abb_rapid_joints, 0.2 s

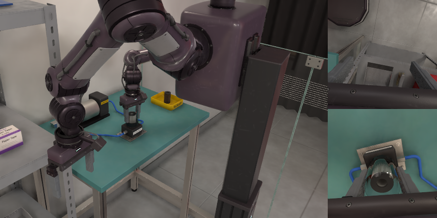R joints 55 33 -77 81 -77 -27 148, 466 -155 89, 0 0 -100, 28 96 0, 55. L joints 19 125 -54 134 -46 6 114, 239 440 257, 0 0 -100, 0 100 0, 110. Torso joints 930. Base. Camera -259 899 831, 41 -78 -47, -87 -50 6
T_ROB_R: MoveAbsJ [54.5,33.4,-77.2,81.1,-76.6,-27.2,147.5], vmax, fine, tool0;
T_ROB_R: g_MoveTo 54.8;
T_ROB_L: MoveAbsJ [19.0,125.3,-53.9,133.8,-46.1,5.6,113.6], vmax, fine, tool0;
T_ROB_L: g_MoveTo 110.0;
Set_torso [930.3];
Set_base [0.0,0.0,0.0];

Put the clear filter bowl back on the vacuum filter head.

T_ROB_R: MoveAbsJ [55.6,33.3,-79.0,80.8,-75.8,-26.3,136.4], vmax, fine, tool0;
T_ROB_R: g_MoveTo 67.8;
T_ROB_L: MoveAbsJ [18.9,125.2,-53.7,133.7,-46.2,5.6,113.7], vmax, fine, tool0;
